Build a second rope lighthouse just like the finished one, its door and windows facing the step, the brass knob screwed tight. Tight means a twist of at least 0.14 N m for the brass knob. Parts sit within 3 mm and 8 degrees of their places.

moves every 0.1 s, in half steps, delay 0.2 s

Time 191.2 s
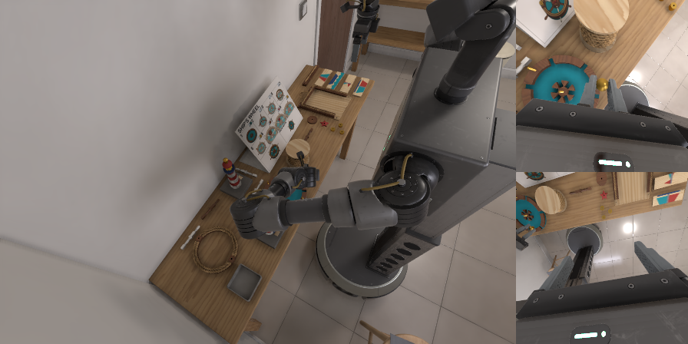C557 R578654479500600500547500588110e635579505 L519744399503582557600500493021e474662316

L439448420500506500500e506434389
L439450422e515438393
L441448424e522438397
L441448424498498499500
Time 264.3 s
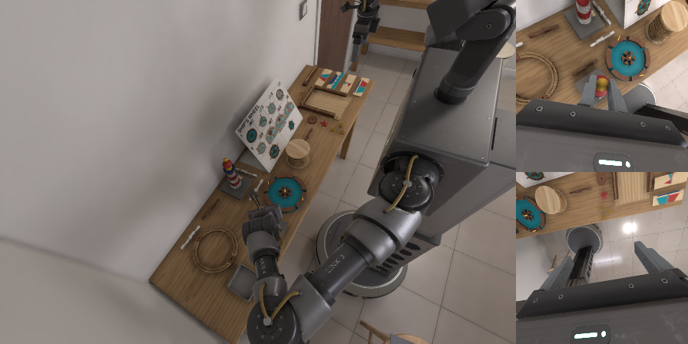C557 R578654479500600500547500588110e635579505 L477718348485582555597500526023e494641251

hold
hold
L501502498496498499500
L500502500491492498500
L500502500485484496500
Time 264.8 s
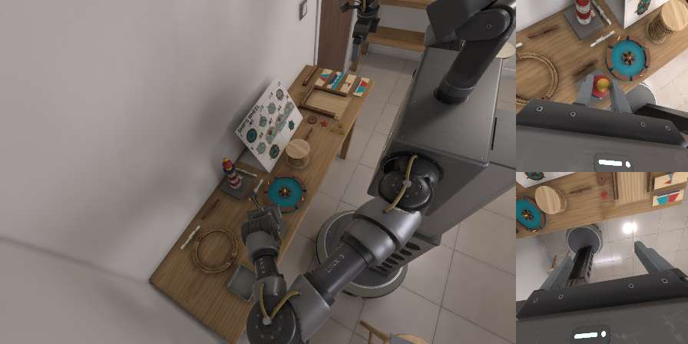C557 R578654479500600500547500588110e635579505 L477719348486582555597500525030e494641251

L500500500481478492500
L501500498475474490500
L501502498473474489500
L500502497473472489500
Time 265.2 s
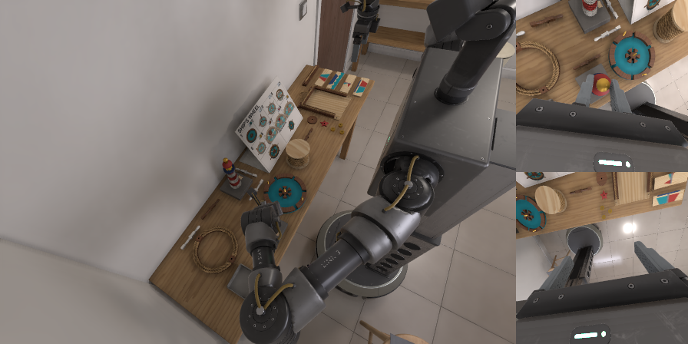C557 R578654479500600500547500588110e635579505 L477719347484587546594499535030e489640256

L498502496474472487500
L500500497476472485500
L501500496475472483500
L501500496475472483500
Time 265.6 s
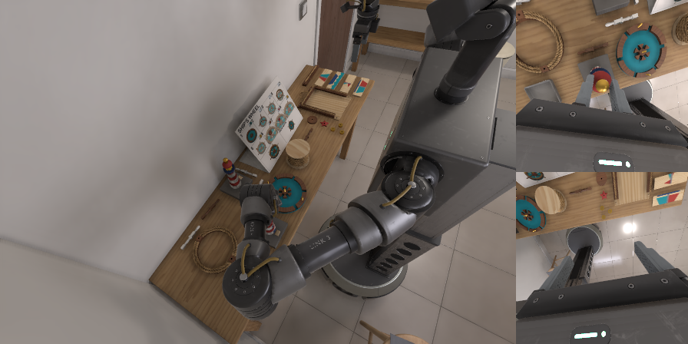C557 R578654479500600500547500588110e635579505 L477719347485595527585499552030e480636270

L501500498478472482500e480474563
L503500500480474484500e482464557
L504498498483478483500e488466550
L501498498489486488500
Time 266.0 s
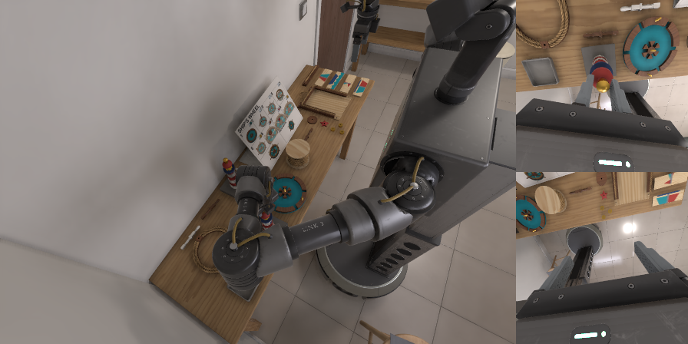C557 R578654479500600500547500588110e635579505 L477720346493599509573499568030e475632284

Le497488516
L500498500498498499500
L501500498
hold
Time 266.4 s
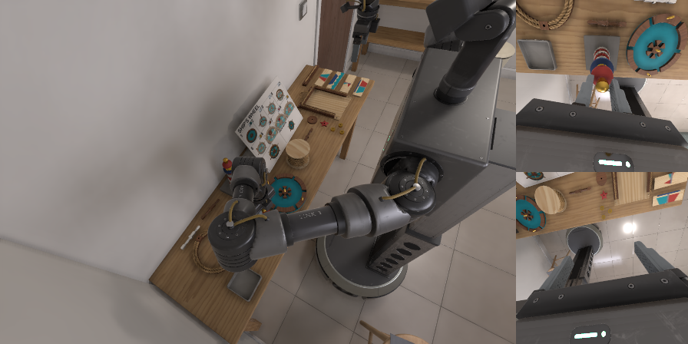C557 R578654479500600500547500588110e635579505 L477719346501600500565499576030e473627290

hold
hold
L499502502500492500500
L497504503500480500500
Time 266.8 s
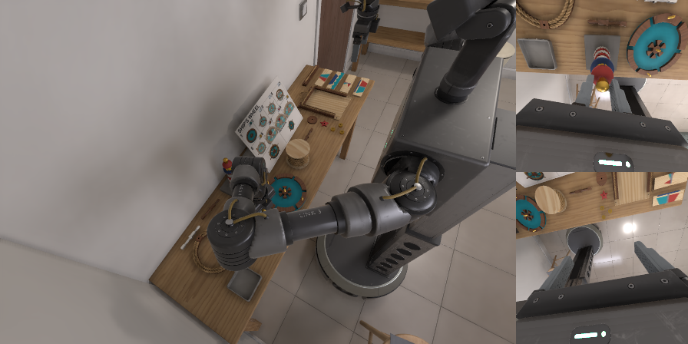C557 R578654479500600500547500588110e635579505 L477719346501600500565499576030e473626291

L499504504500456500500
L500502503500426500500
L500502500500404500500
L501500498500398500500
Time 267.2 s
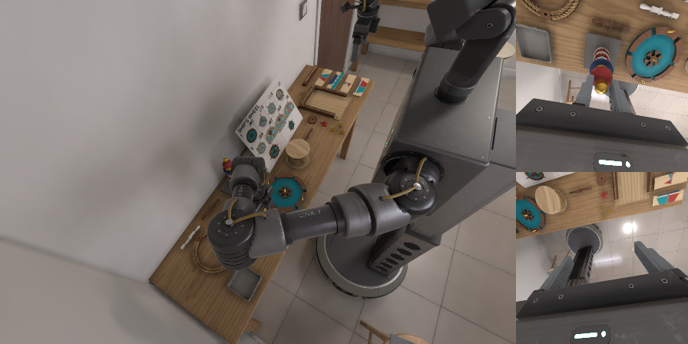C557 R578654479500600500547500588110e635579505 L477720347501600500552499585030e473627291

L500500500500394500500
L500500500500394500500
L500500500500396500500
L500500500500396500500
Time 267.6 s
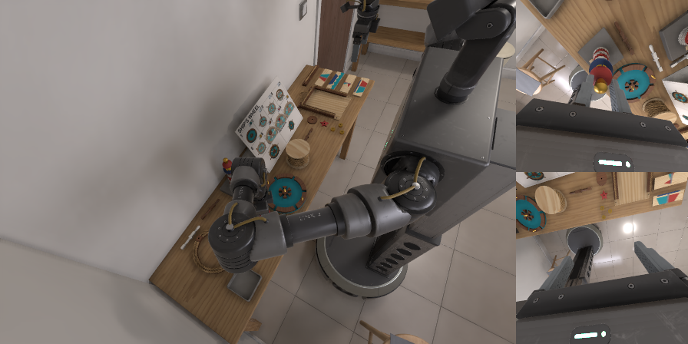C557 R578654479500600500547500588110e635579505 L477720347501600501475499597030e473629290

L500500500500396500500
L500500500500396500500
L500500500500396500500
L500500500498396499500
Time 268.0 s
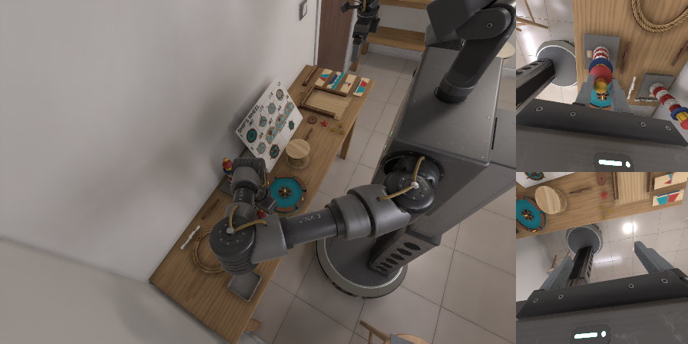C557 R578654479500600500547500588110e635579505 L477720347500600501416499554030e473632289

L501500498498396499500
L500500500500396500500
L501500498500396500500
L500498500500396500500
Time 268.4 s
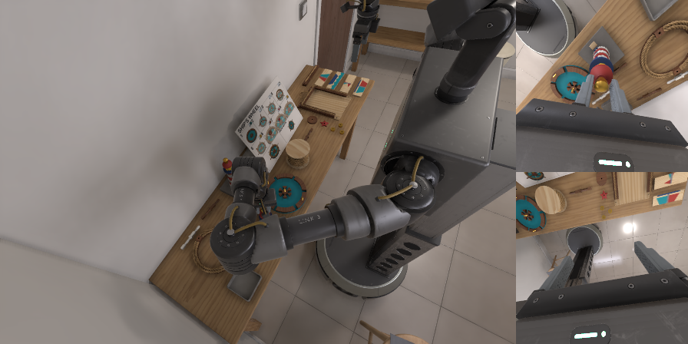C557 R578654479500600500547500588110e635579505 L477720347499600500402499483030e473633290

L500500500500418500480
L500500500500458500500
L500500500500488500500
hold
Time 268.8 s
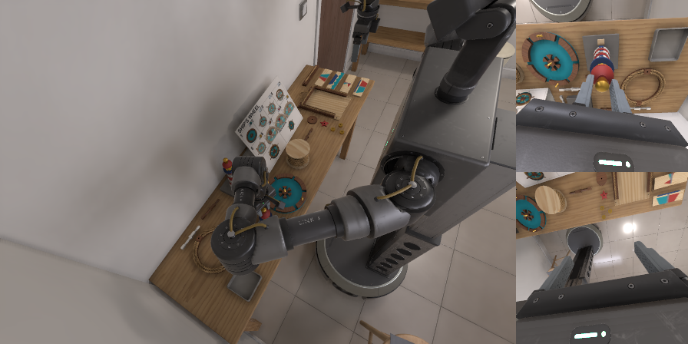C557 R578654479500600500547500588110e635579505 L477720347499600500431499427026e473635290

hold
hold
L500500500500522500500
L500500500500562500500
L500500500500594500500
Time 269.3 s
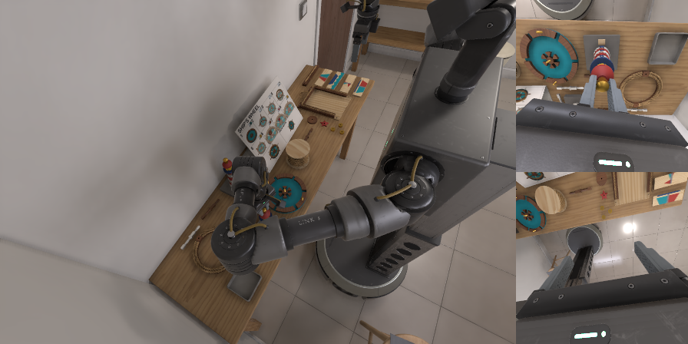C557 R578654479500600500547500588110e635579505 L477720347499600500432499427021e473635290

L500500500500604500500
L498500499500606500500
L498500499500606500500
L498500499500608500500
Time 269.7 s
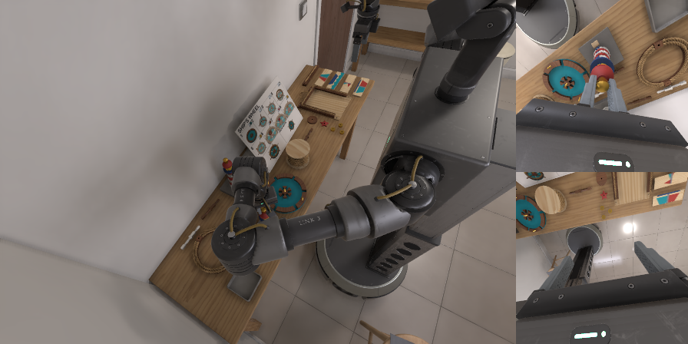C557 R578654479500600500547500588110e635579505 L477720347499600500401499483021e473635289

L500500500500606500500
L498500499500606500500
L498500499500606500500
L500500500500606500500
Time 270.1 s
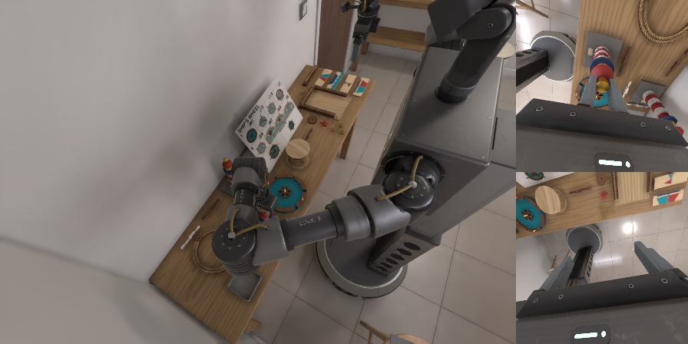C557 R578654479500600500547500588110e635579505 L478720347500600501412500547021e473636289

L500500500502606501500
L499500502502606501500
L499498502500606500500
L499498502500606500500
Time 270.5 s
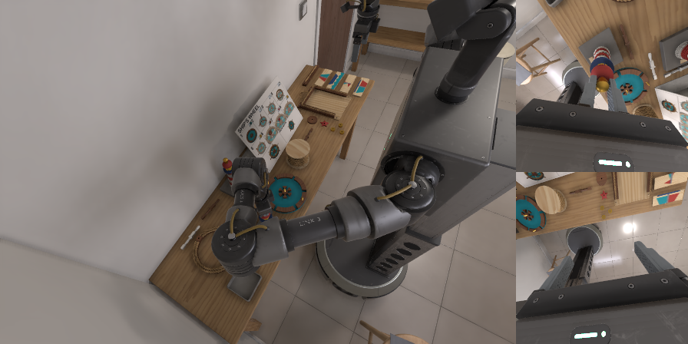C557 R578654479500600500547500588110e635579505 L478720346500600501478499598021e473636289

L499498502500606500500
L500498503500606500500
L502498501500606500500
L502498501500606500500
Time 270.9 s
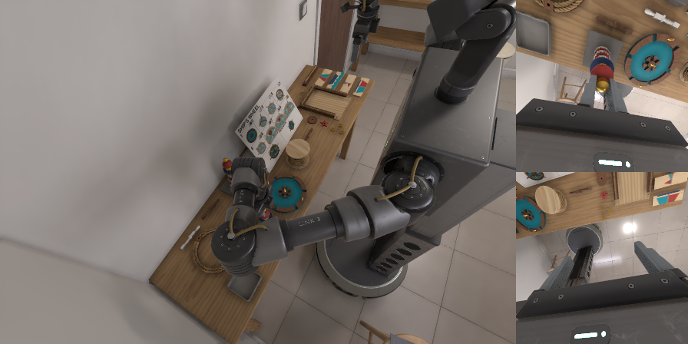C557 R578654479500600500547500588110e635579505 L478720346501600500542499591021e473635289

L500498503500606500500
L500498503500606500500
L502498501501606498500
L502498501501606498500
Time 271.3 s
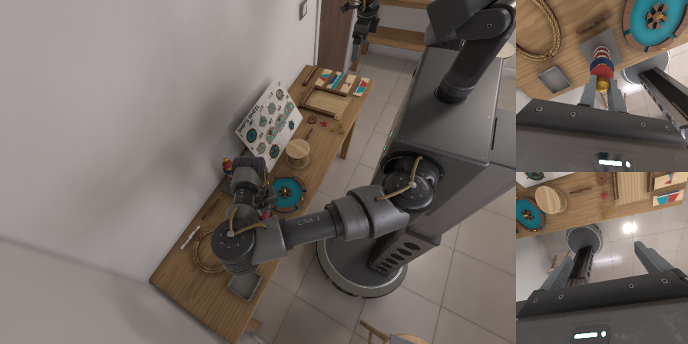C557 R578654479500600500547500588110e635579505 L478720346501600499596500528021e473635290

L502498501501606498500
L503498503500606500500
L503498503500606500500
L502498501500608500500
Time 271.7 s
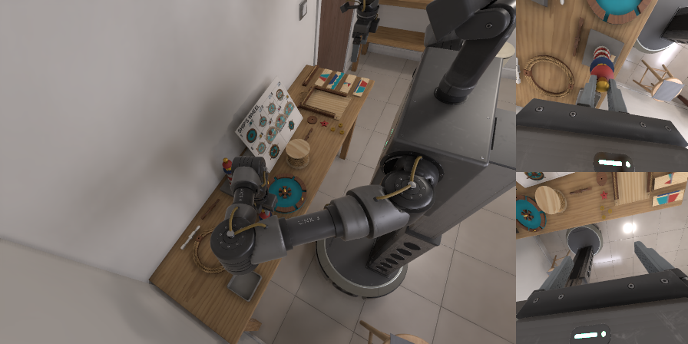C557 R577654479500600500547500588110e635579505 L477720346500600499589499455021e473635290

L502498501500608500500
L503498500500602500515
L503498500500568500510
hold
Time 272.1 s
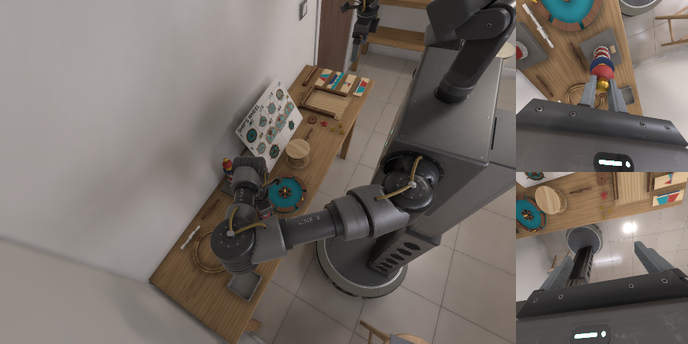C557 R577654479500600500547500588110e635579505 L477720346499600499534500406021e473635290

L500500500500506500500
L500502500500496500500
L498502499500462500500
L500500500500422500500
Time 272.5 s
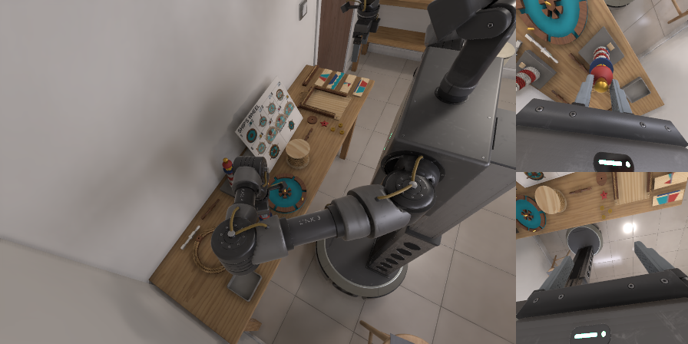C557 R578654479500600500547500588110e635579505 L478720346499600499513500401031e473635290

L500498500500398500500
L502498501500394500500
L500500500500394500500
L500500500500394500500
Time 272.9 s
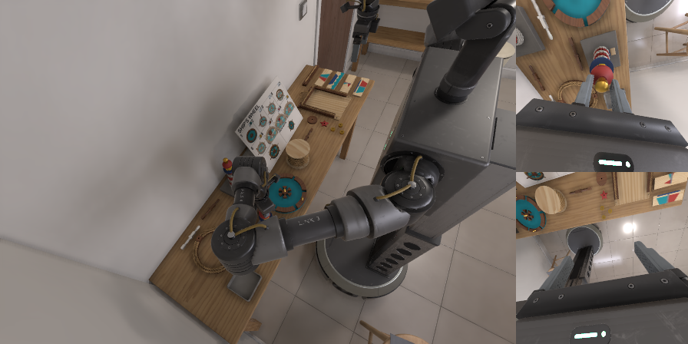C557 R578654479500600500547500588110e635579505 L477720346499600499555500417031e473636290

L501500498500396500500
L501500498500394500500
L500500500500394500500
L500500500500394500500
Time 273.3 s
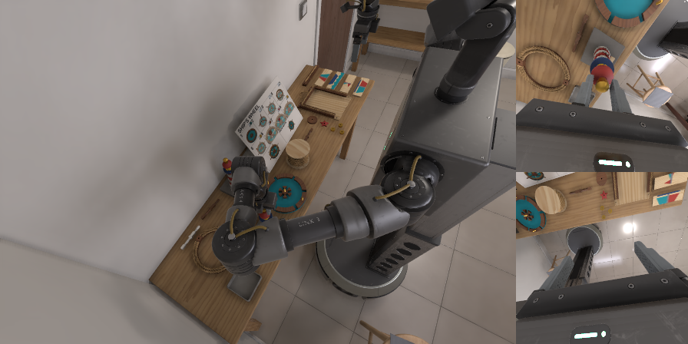C557 R578654479500600500547500588110e635579505 L477720346500600499597499477031e473637289

L500500500500394500500
L500500500500392500500
L500500500500394500500
L502500501500426500500
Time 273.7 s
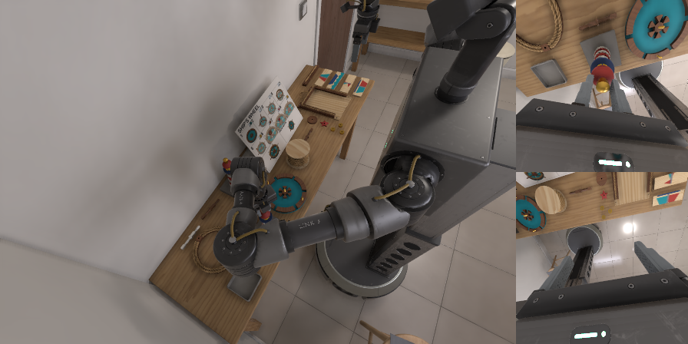C557 R578654479500600500547500588110e635579505 L477720346501600499581499558031e473639289

L502500501500466500500
hold
hold
hold
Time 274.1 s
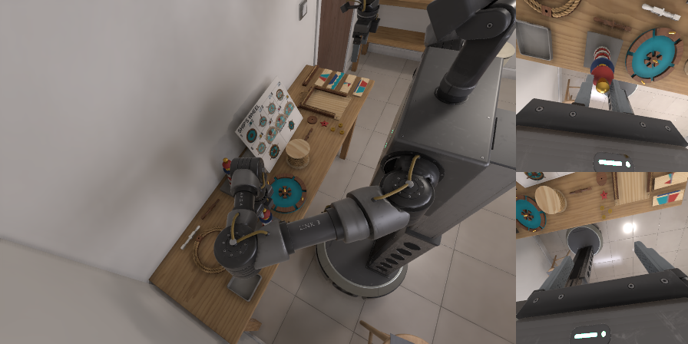C557 R578654479500600500547500588110e635579505 L477720346501600500549499587031e473640288

L501500498500490500500
L501502498500476500500
L500502500500448500500
L500500500500418500500
L500498500500398500500
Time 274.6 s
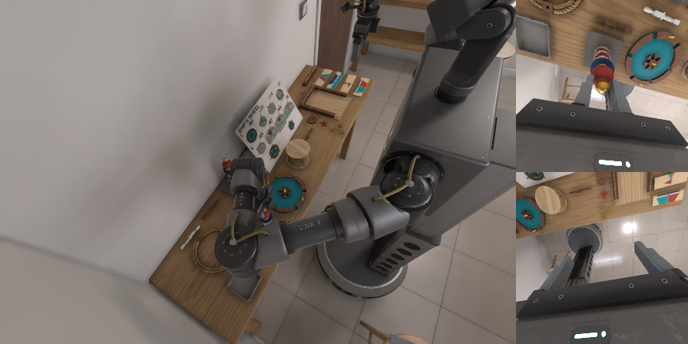C557 R578654479500600500547500588110e635579505 L478720346501600500542499591031e473640288

L500500500500394500500
L500500500500392500500
L500500500500392500500
L499500502500392500500
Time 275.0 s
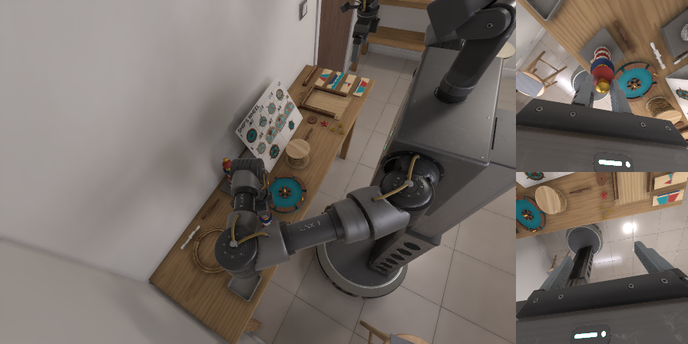C557 R578654479500600500547500588110e635579505 L478721346501600501479499598031e474641287

L499500502500394500500
L500498500500396500500
L500498500500396500500
L500500500500394500500
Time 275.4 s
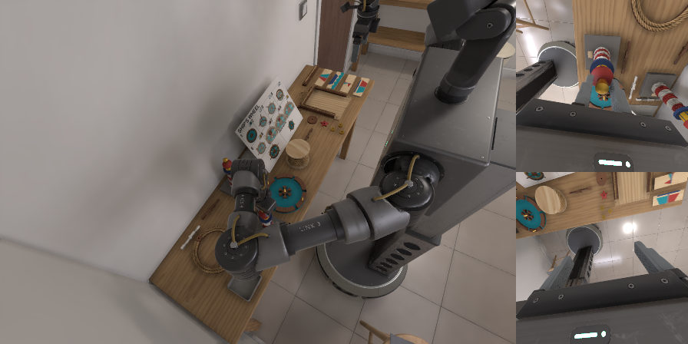C557 R578654479500600500547500588110e635579505 L477721346500600501422499563031e474641287

L500500500500394500500
L500500500500392500500
L500500500500392500500
L501500498501398498479
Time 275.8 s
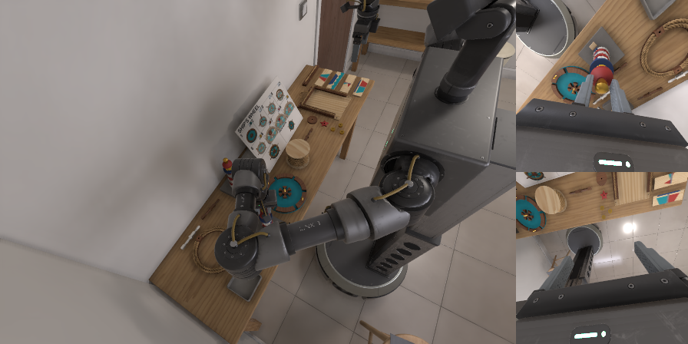C557 R578654479500600500547500588110e635579505 L477721346499600501400499494031e474641288

L501500498501430498500
L501500498498470499500
hold
L498500499500504500500
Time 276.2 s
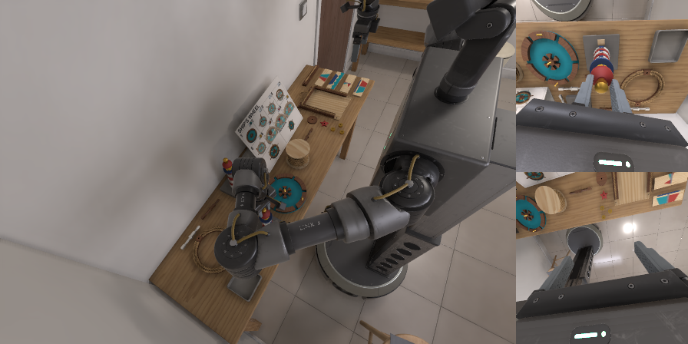C557 R578654479500600500547500588110e635579505 L477720346499600501432500426025e474641288

L498500499500538500500
L498500499500578500500
L500500500500602500500
L500500500500606500500
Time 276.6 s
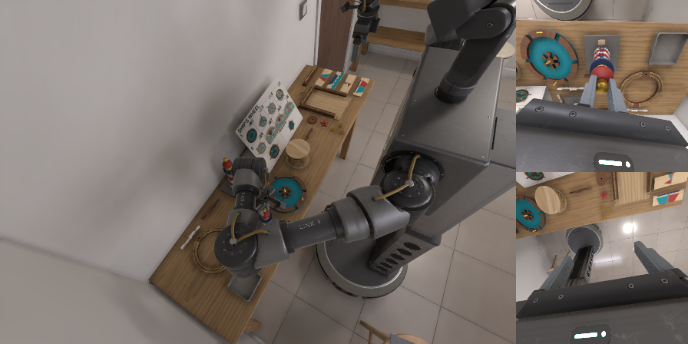C557 R578654479500600500547500588110e635579505 L478720346499600500428500431021e473640288

L500500500500606500500
L500500500500606500500
L502500501500606500500
L502500501500606500500
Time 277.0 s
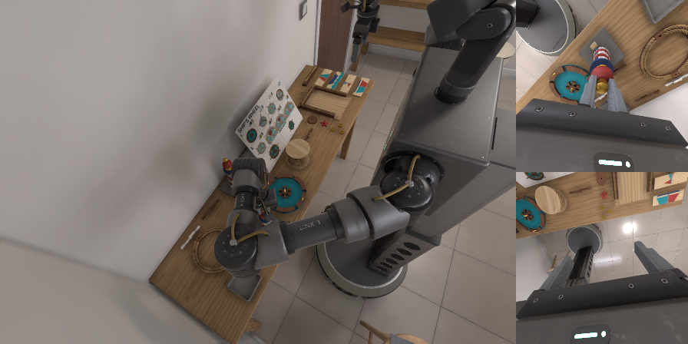C557 R578654479500600500547500588110e635579505 L477721346500600501400500498021e474640288

L503500500500606500500
L503500500500606500500
L503500500500606500500
L501498498500606500500
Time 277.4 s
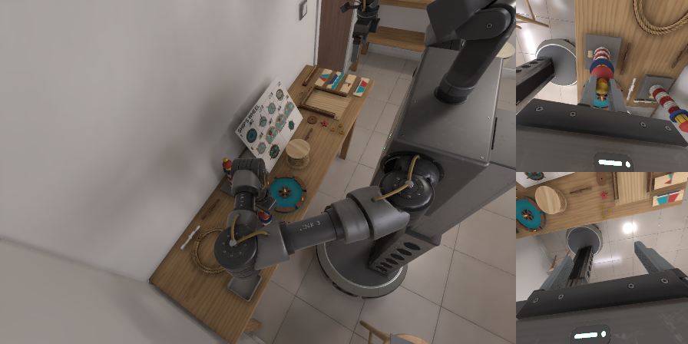C557 R578654479500600500547500588110e635579505 L477721346500600501419500559021e474640288

L501498498500608500500
L501498498500608500500
L501498498500606500500
L501498498500606500500
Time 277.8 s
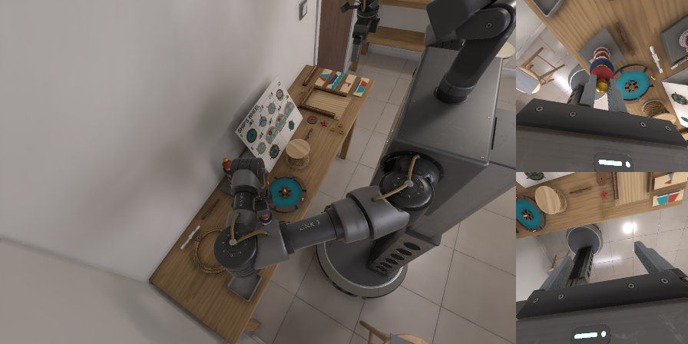C557 R578654479500600500547500588110e635579505 L477721346501600501491500600021e473640288

L501498498500606500500
L501498498500606500500
L500498500500606500500
L500498500500606500500
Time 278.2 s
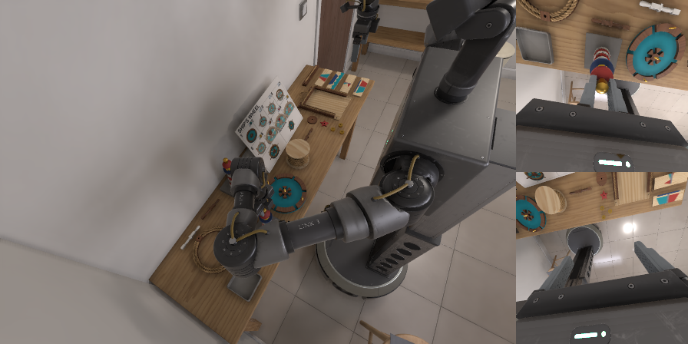C557 R578654479500600500547500588110e635579505 L477721346501600500562500578021e473640289

L498498499500604500500
L498498499500606500500
L498498499500606500500
L498498499500606500500
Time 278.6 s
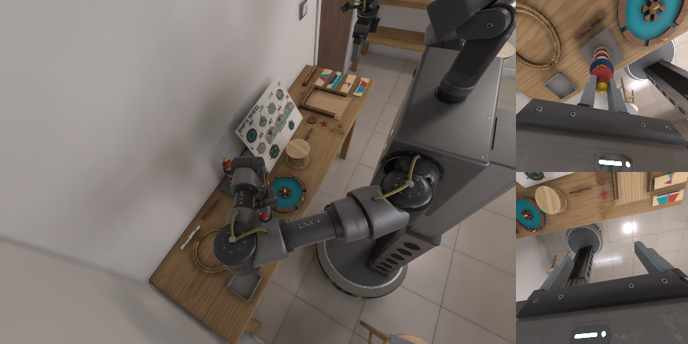C557 R578654479500600500547500588110e635579505 L477721346501600499597500523021e473640289

L500498500500606500500
L500498500500606500500
L500498500500604500500
L500498500500606500500
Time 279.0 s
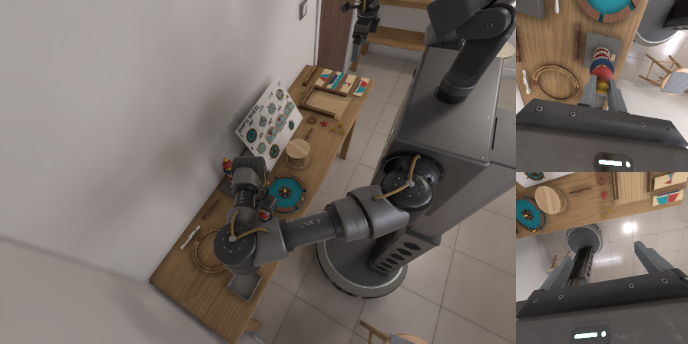C557 R578654479500600500547500588110e635579505 L478721346500600499581500442021e473640289

L500498500500592500514
L500498500500554500509
hold
hold
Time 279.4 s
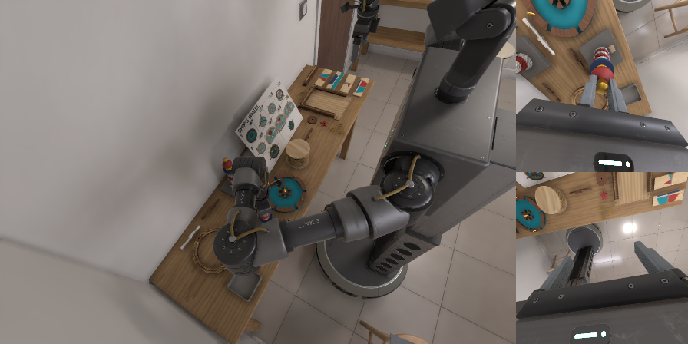C557 R578654479500600500547500588110e635579505 L478721346499600499530500405021e473639289

L500502500500484500500
L500502500500446500500
L500500500500412500500
L500498500500396500500
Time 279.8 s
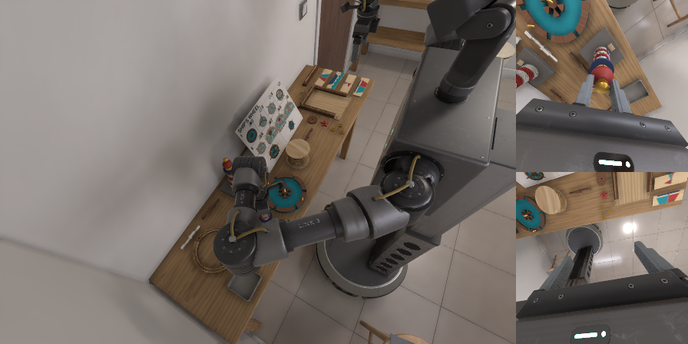C557 R578654479500600500547500588110e635579505 L477721346499600499519500402030e473639289

L500500500500394500500
L501500498500394500500
L501500498500392500500
L500500500500392500500
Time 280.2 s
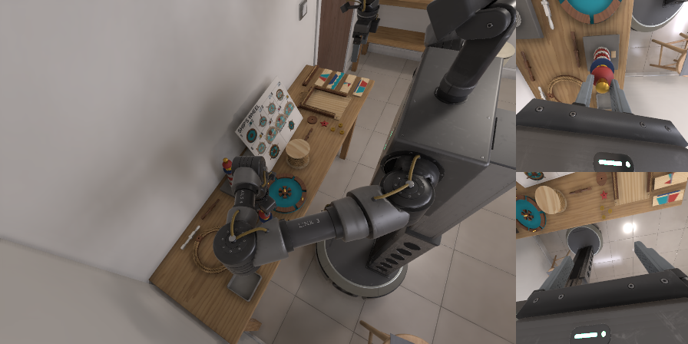C557 R578654479500600500547500588110e635579505 L477721347500600499576500435030e473640290

L500500500500394500500
L500500500500394500500
L500500500500394500500
L502500501500394500500
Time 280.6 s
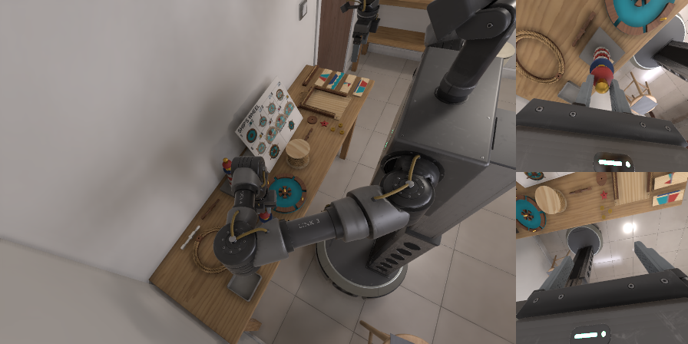C557 R578654479500600500547500588110e635579505 L477721346501600499600499497030e473640289

L502500501500396500500
L500500500500394500500
L500500500500394500500
L501500498500398500500
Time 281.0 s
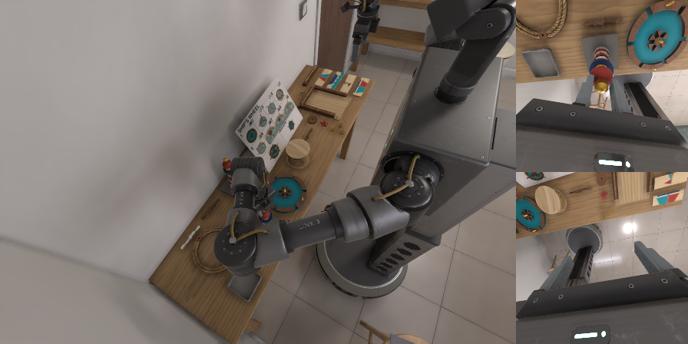C557 R578654479500600500547500588110e635579505 L478721347501600500569499573030e473640289

L501500498500432500500
hold
hold
hold
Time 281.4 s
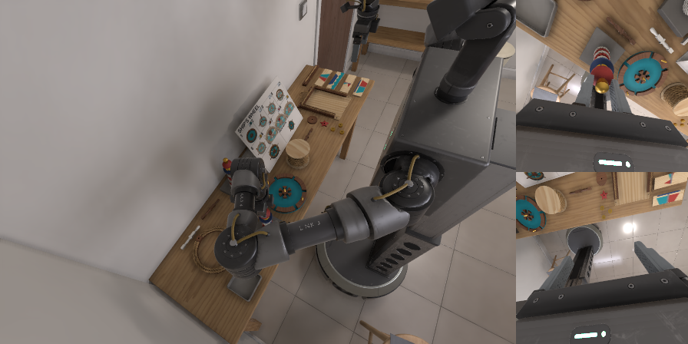C557 R578654479500600500547500588110e635579505 L478721346501600501512499599030e474641288

L499498502500494500500
L499498502500480500500
L500498500500458500500
L500498500500428500500
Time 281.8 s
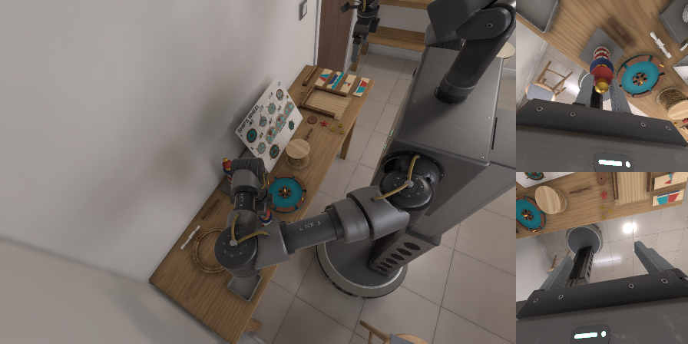C557 R578654479500600500547500588110e635579505 L477721347501600501504499600030e474641288

L500498500500404500500
L500500500500396500500
L500500500500394500500
L500500500500394500500
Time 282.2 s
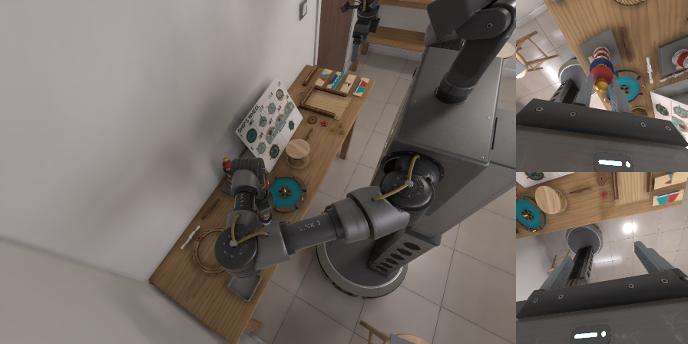C557 R578654479500600500547500588110e635579505 L477720347501600501452499588030e474641288

L500500500500394500500
L500500500500394500500
L502500501500394500500
L500498500501394498500
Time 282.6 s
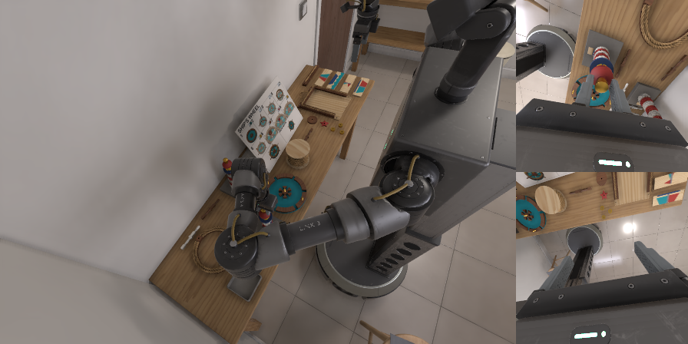C557 R578654479500600500547500588110e635579505 L477720347499600501405499531030e474641288

L501500498501394498500
L501500498500394500500
L500500500500400500480
L500500500500428500500
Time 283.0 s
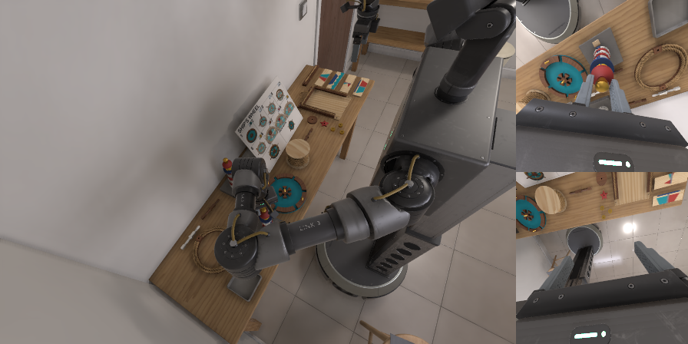C557 R578654479500600500547500588110e635579505 L477720346499600501410500457030e474641288

L500500500498468499500
hold
L500500500500502500500
L500500500500534500500
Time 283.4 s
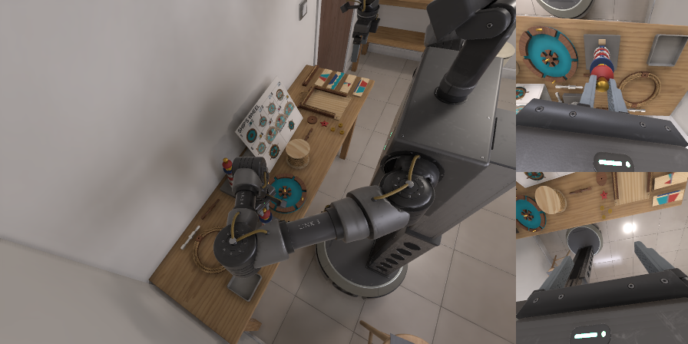C557 R578654479500600500547500588110e635579505 L477720347499600500435499424021e473640289

L500500500500574500500
L500500500500598500500
L500500500500604500500
L500500500500606500500
